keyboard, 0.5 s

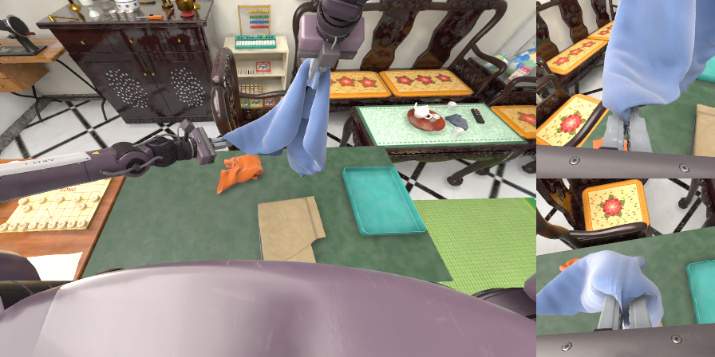R 115 229 447, 0 88 47, 100 1 -3, 6. L -134 453 434, 76 37 53, 48 23 -85, 4. Base. Head 2 58. Camera 1552, 0 85 53, 100 0 0

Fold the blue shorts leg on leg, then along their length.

R> d7 f25 s2 i2 j2 x1 L> a35 r73 s17 i1 q2 j9 z3
